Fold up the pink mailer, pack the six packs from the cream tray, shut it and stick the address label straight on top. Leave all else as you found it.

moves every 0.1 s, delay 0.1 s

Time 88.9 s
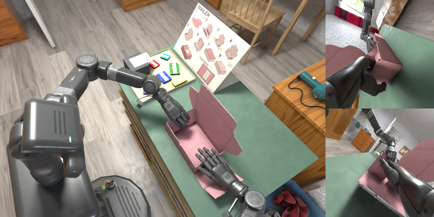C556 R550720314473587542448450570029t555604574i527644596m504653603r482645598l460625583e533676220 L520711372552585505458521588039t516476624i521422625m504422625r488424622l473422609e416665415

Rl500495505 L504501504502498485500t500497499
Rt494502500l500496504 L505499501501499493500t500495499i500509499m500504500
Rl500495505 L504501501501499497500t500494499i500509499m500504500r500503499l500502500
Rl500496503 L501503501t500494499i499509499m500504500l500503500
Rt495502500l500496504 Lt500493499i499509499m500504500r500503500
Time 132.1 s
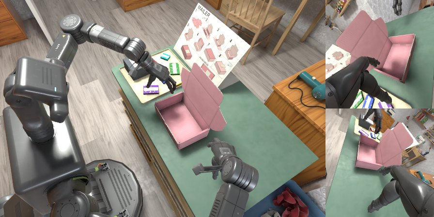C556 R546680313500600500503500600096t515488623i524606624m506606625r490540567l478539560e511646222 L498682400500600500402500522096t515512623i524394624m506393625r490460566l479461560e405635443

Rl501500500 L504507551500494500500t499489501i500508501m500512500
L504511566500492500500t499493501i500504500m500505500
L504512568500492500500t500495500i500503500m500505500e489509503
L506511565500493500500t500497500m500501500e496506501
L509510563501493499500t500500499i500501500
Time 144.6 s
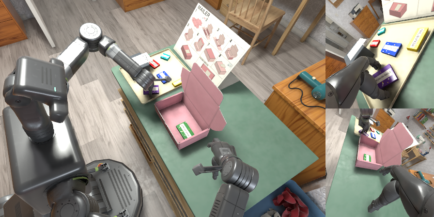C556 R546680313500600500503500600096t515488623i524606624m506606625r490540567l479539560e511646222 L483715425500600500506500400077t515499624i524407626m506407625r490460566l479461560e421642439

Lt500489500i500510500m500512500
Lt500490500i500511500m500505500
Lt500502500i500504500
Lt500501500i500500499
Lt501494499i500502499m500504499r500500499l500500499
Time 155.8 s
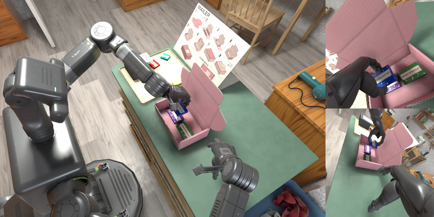C556 R547680313500600500503500600096t515488623i524606624m506606625r490540567l479539560e511646222 L520692378499600500412499453050t515486624i524421625m507421625r490457556l478459551e441631424

L516520463500502499500e528510471
L512533470e524518475
L506538483e515523486
L502536493499501499500e509522493
L499525500
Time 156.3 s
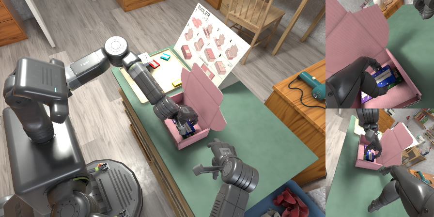C556 R547680312500600500503500600096t515488623i524606624m506606625r490540567l479539560e511646222 L527706362499600500411500455050t515486624i524421625m507421625r490457556l478459551e454637411

L498514501500500499500t501489499i499506500m499506499
L498505501t500496500i500502500m500502500
Lt500501500i500499500m500499500
Lt500501500i500499500
Lt500502500i500498500m500498500
Lt500502500i500498500m500498500
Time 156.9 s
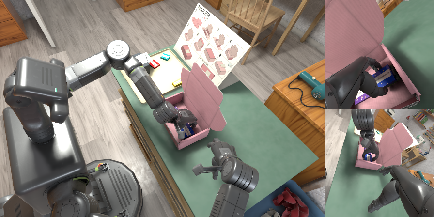C556 R546680313500600500503500600096t515488623i524606624m506606625r490540567l479539560e511646222 L527712362500600500411500455054t515488624i524419626m506419625r490457556l478459551e455642410

Lt500505500i500494500m500494500r500501501l500501501
Lt500509500i500490500m500490500r501503503
Lr500502506l501502505
Lr500501505l501501504
hold
Lr500500502l500500504
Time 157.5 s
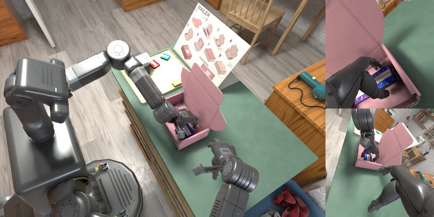C556 R546680313500600500503500600096t515488623i524606624m506606625r490540567l479539560e511646222 L527712362500600500411500455072t515497625i524409626m507409626r490460560l478460554e455642410

Lr500500502
Lr500500502l501501503
Lr500500502l501500501
Lr500500502
hold
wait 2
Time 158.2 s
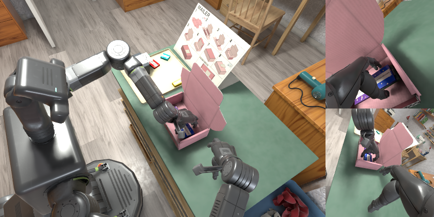C556 R546680313500600500503500600096t515488623i524606624m506606625r490540567l479539560e511646222 L527712362500600500411500455074t515498624i524409626m507409625r490460566l479461559e455642410

L498498501
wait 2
L499499500
hold
L499488502
L498467505
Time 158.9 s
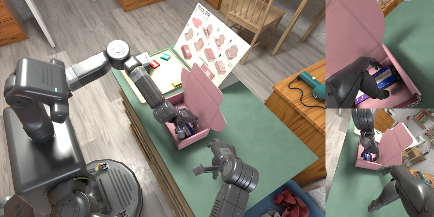C556 R546680313500600500503500600096t515488623i524606624m506606625r490540567l479539560e511646222 L527712363500600500411500455074t515498624i524409626m507409625r490460566l479461559e455642411

L492455516500498500500t500496500i500504500m500505500e486475513
L480458533500495500500e475474524
L469470547500493500500t500496500i500504500e465481534
L463481554500492500500i499501500e459488537
L461490556500491501500t500493500i499503500m500503499r500500499l500500499e455494537
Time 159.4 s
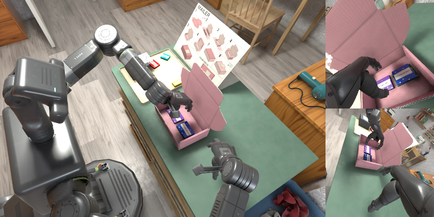C556 R546680313500600500503500600096t515488623i524606624m506606625r490540567l479539560e511646222 L519694377501600500414501449066t515494624i524413626m507413625r490460566l479461559e445632420

L461493558500491501500t500499500i499500500m500501500r500500501l500500501e451498535
L465494561500491501500t500494500i500504500m500503500r500500499l500500499e451503531
L472495565500491500500t500502500i501500500m500499500r500500501l500500501e451502526
L483498566500491500500
L493498569500490500500i500498500m500498500
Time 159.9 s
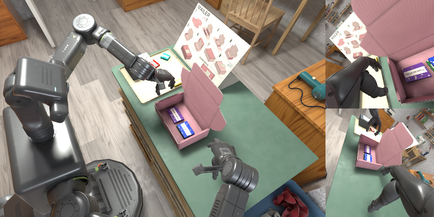C556 R546680313500600500503500600096t515488623i524606624m506606625r490540567l479539560e511646222 L502691408500600500423500436060t515490625i524416626m506415625r490460566l479461559e420631437

L499501571500490501500
L502501573500490500500e485507506
L503501572501491500500e492503503
L504500572501490500500
L504499573501490499500
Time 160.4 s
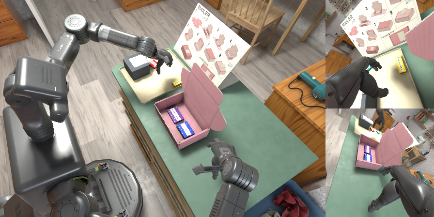C556 R546680313500600500503500600096t515488623i524606624m506606625r490540567l479539560e511646222 L502692441499600499434499425063t515492625i524414626m506414625r490460566l479461560e409634442

L504500572500490499500
L504503568501490500500
L504505560501491500500e520506494
L503516551501492499500
L500531542501494499500
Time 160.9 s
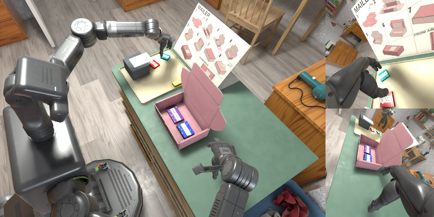C556 R546680313500600500503500600096t515488623i524606624m506606625r490540567l479539560e511646222 L504694480499600499449499414063t515492625i524414626m506414625r490460566l479461560e414638441

L499534529
L500520513
hold
hold
hold
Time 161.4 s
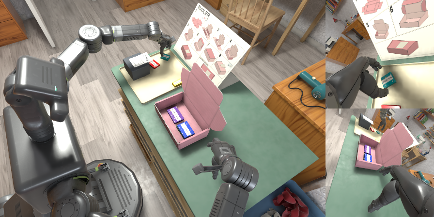C556 R546680313500600500503500600096t515488623i524606624m506606625r490540567l479539560e511646222 L505704490500600500452500412063t515492625i524414626m506414625r490460566l479461560e419645440

hold
hold
L500499499
L500499499
L500499499
hold
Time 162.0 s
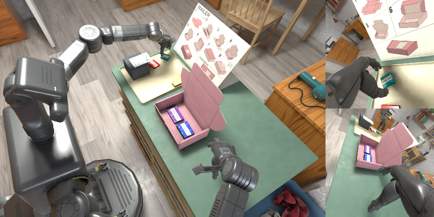C556 R546680313500600500503500600096t515488623i524606624m506606625r490540567l479539560e511646222 L505704490500600500452500412063t515492625i524414626m506414625r490460566l479461560e419645440

hold
L499499499
L499501499
L499510499
L499520499
L499524499
L499521500
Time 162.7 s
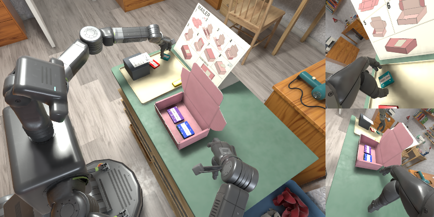C556 R546680313500600500503500600096t515488623i524606624m506606625r490540567l479539560e511646222 L505709490500600500452500412063t515492625i524414626m506414625r490460566l479461560e420647439

L499512500
hold
hold
Lt500497500i500502500m500503500
Lt500492500i500508500m500508500
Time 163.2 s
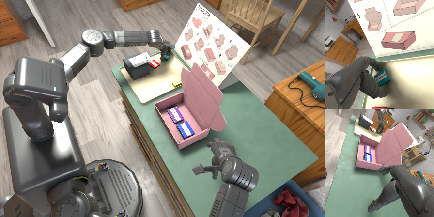C556 R546680313500600500503500600096t515488623i524606624m506606625r490540567l479539560e511646222 L505715490500600500452500412063t515492625i524414626m506414625r490460566l479461560e421650439

Lt500488500i500511500m500512500
Lt500489500i500511500m500512500
Lt500490500i500512500m500512500
Lt500490500i500506500m500505500
Lt500502500i500506500m500499500
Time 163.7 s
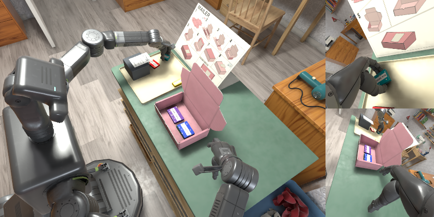C556 R546680313500600500503500600096t515488623i524606624m506606625r490540567l479539560e511646222 L505715490500600500452500412037t515481625i524428626m506429625r490460566l479461560e421650439

Lt501496499i500502499m500502499r500500499l500500499
Lt501490497i499505498m500506498r500500497l500500497
Lt501484496i499506498m500507498l501500497
L499489499t501485497r500500497
L499470497i499507499m499507498r500500497l501499497e497483501
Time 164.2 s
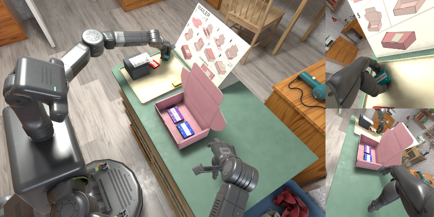C556 R546680313500600500503500600096t515488623i524606624m506606625r490540567l479539560e511646222 L505715490500600500452500412035t515480624i524429625m507430625r490460563l479461557e421650439

L499454488500501500500
L499451472500503500500r500500497
L499461457500506500500r500499497l500500498
L498476448500509500500
L497488442500511500500r500499497l500500498e484490504
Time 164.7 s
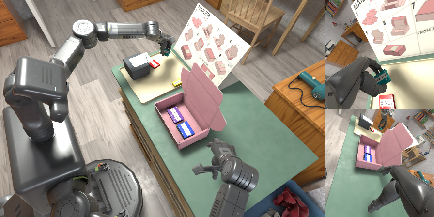C556 R546680313500600500503500600096t515488623i524606624m506606625r490540567l479539560e511646222 L505695477500600500448500415035t515480624i523430625m506430625r490460559l479460554e414640441

L497493436499511500500e488490502
L496494432499511500500e492492501
L496494431499511501500r500499499l500499499e499493499
L497496431499512501500e504494498
L499496432500512500500e510493496
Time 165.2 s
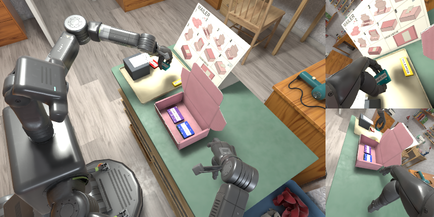C556 R546680313500600500503500600096t515488623i524606624m506606625r490540567l479539560e511646222 L503692444500600500432500427035t515480624i523430625m506430625r490459557l478459552e408635442

L502497432500511500500r499498499l500499499e516493494
L507497433499511500500e524494491
L512499434499511501500e532494487
L517502437499511501500e537497484
L520503441499511500500e539499481
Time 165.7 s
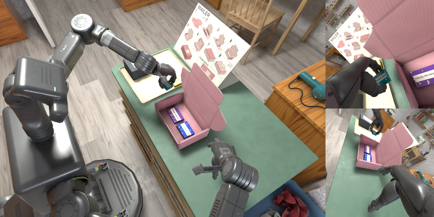C556 R546680313500600500503500600096t515488623i524606624m506606625r490540567l479539560e511646222 L507691410500600501419500441035t515480624i523430625m506430625r490457556l478458551e418632439

L519505447499511500500e535500481
L516513454500509500500
L512527462500506499500
L507538473500503499500
L503539487
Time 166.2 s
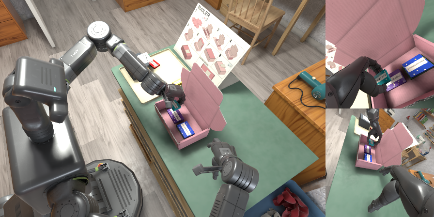C556 R546680313500600500503500600096t515488623i524606624m506606625r490540567l479539560e511646222 L515698387500600500411500454035t515480624i523430625m506430625r490457556l478458551e435633429

L500531497
L498520500t500486497m500507498e503510499
L498509501t500493499i500503499m500503499
L499502500500501500500t501500500i500500501m500501500
Lt500501500i500499500m500499500
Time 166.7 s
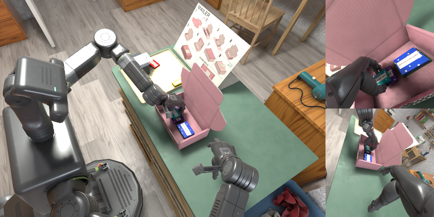C556 R546680313500600500503500600096t515488623i524606624m506606625r490540567l479539560e511646222 L516712384501600500411501455036t514480624i523430625m506430625r490457556l478458551e440641427

Lt500501500i500498500m500498500
Lt500501500i500497500m500497500
Lt500502500i500496500m500497500
Lt500508500i500487500m500490500r500502504l500502503
Lt500509500i501484500m500489500l500501503
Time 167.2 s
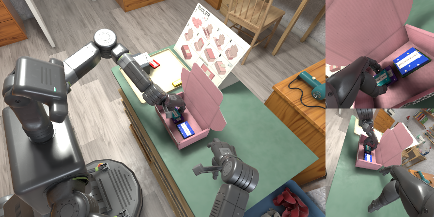C556 R546680313500600500503500600096t515488623i524606624m506606625r490540567l479539560e511646222 L516712384500600500411500455040t515483624i523429625m506427625r490457556l478458551e440641427

Lt500505500i501484500m500489500r500502507l501502506
Li501496500r500500504l501500504
Li500502500m500499500r500500504l500500503
Li500504500l500500502
Li500503500m500502500r500500502
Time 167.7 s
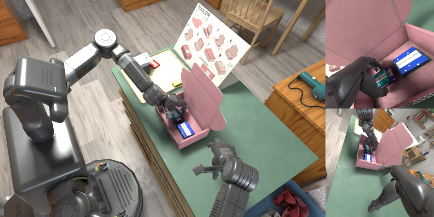C556 R546680313500600500503500600096t515488623i524606624m506606625r490540567l479539560e511646222 L516712384500600500411500455060t515490624i524415625m506415625r490459563l478460557e440641427

L499499501r500500502
Ll501500501
Lr500501501
Ll501501501
hold
hold
L498499501
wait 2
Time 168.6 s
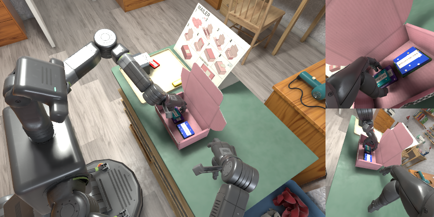C556 R546680313500600500503500600096t515488623i524606624m506606625r490540567l479539560e511646222 L516712384500600500411500455059t515490624i524417625m506416625r490460566l479461559e439641427

hold
L498478502
L497458505500499500500t500502500i500497500m500497500
L493445515500499499500t500508500i500492500m500492500e482471508
L487449526500498499500t500513500i500486500m500486500e473473513
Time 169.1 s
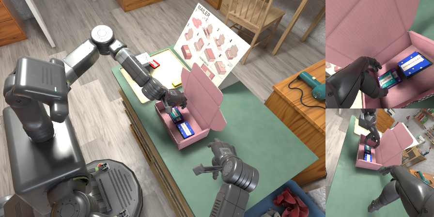C556 R547680313500600500503500600096t515488623i524606624m506606625r490540567l479539560e511646222 L515701386500600500411500455061t514491624i524415625m506415625r490460566l479461559e437637428

L481462537501497499500t501513500i500488500m500487500e465481518
L476478545501496499500m500492500e461492520
L473488553502495498500
L473491558502495497500t500501500
L476493561502495498500
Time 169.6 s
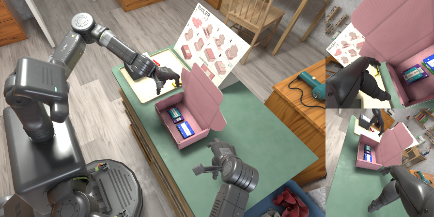C556 R546680313500600500503500600096t515488623i524606624m506606625r490540567l479539560e511646222 L505687407503600502414504449090t515506624i524401625m506401625r490460566l479461559e419630437

L482496562501495498500e460506512
L488498565502495498500
L493500566502495497500
L495502566502494498500
L496501566502494497500e486507503
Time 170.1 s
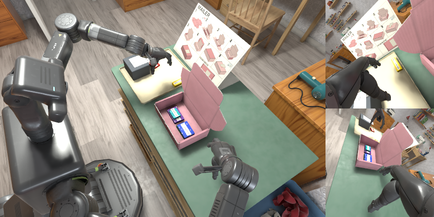C556 R546680313500600500503500600096t515488623i524606624m506606625r490540567l479539560e511646222 L498686440507600505419509442090t515506624i524401625m506401625r490460566l479461559e399634444

L496501566502495497500e491506502
L496502564502495497500e494505501
L497505558502495497500
L496511551502495497500
L497526539
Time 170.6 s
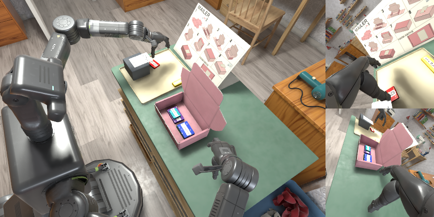C556 R546680313500600500503500600096t515488623i524606624m506606625r490540567l479539560e511645222 L497688473511599509425514435090t515506624i524401625m506401625r490460566l479461559e394637445

L497536528501498499500
L498528513
hold
L500498499
hold
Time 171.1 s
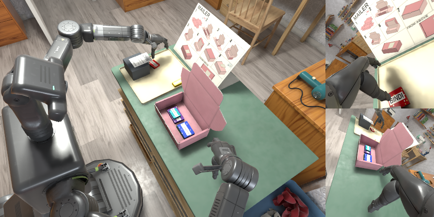C556 R546680313500600500503500600096t515488623i524606624m506606625r490540567l479539560e511645222 L496700483512599510427515433090t515506624i524401625m506401625r490460566l479461559e396643445

hold
hold
hold
L500499498
hold
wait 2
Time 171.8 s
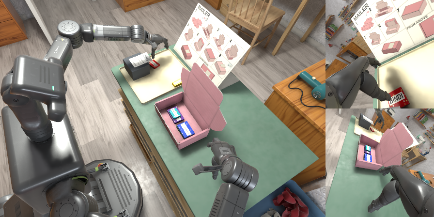C556 R546680313500600500503500600096t515488623i524606624m506606625r490540567l479539560e511645222 L497700483512599510427515433090t515506624i524401625m506401625r490460566l479461559e396643445

L500509499
L500519499
L500523499e505506500
L500519499e505504500
L500515499
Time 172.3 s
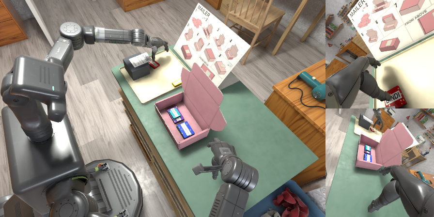C556 R546680313500600500503500600096t515488623i524606624m506606625r490540567l479539560e511645222 L497706483511599510427515433090t515506624i524401625m506401625r490460566l479461559e397645445

L499510499
L499506499
L500505500
L507505505501500500500
L515504510
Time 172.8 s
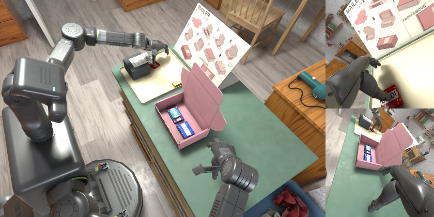C556 R546680313500600500503500600096t515488623i524606624m506606625r490540567l479539560e511646222 L497710483512599510427515433090t514506624i524401625m506401625r490460566l479461559e399646445

L521504513t502496501
L522503514t502492502
L521503514t502490503
L520501513t502488503
L513496509t503487503
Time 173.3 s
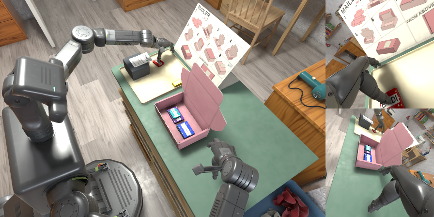C556 R546680313500600500503500600096t515488623i524606624m506606625r490540567l479539560e511646223 L507711488511599509427514433096t514512623i524401625m506401625r490460566l479461559e411648443

L504490504t502490502i500504500m500503500e507495499
L495489497500499500500t500491500i500506500m500509500
L489490492498500502500t499493499m500506500
L486493488497500504500t499499499i500505500m500505500
L486493488496500504500t500501500i500502500m500501500
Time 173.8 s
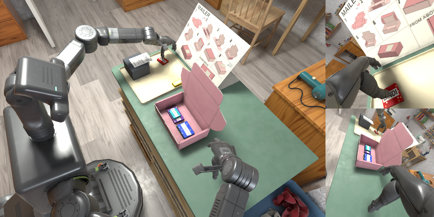C556 R546680313500600500503500600096t515488623i524606624m506606625r490540567l479539560e511646222 L509708489510599509427514433077t516498625i524406625m506406625r490460566l479461559e413646442

L487494488496500504500t500496500i500504500m500504500r500500499
L486494489496500504500t500497500m500502500r501500500
L487494488496501504500t500497500m500502500r501500500
L487495489496501504500t500501500m500501500r500500501
L491496493t500501500
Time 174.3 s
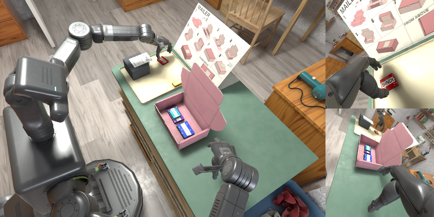C556 R546680313500600500503500600096t515488623i524606624m506606625r490540567l479539560e511646222 L502705483503600502426503433068t515494624i524411625m506410625r491460566l479461559e407644444

hold
hold
hold
L499511499
L499521499
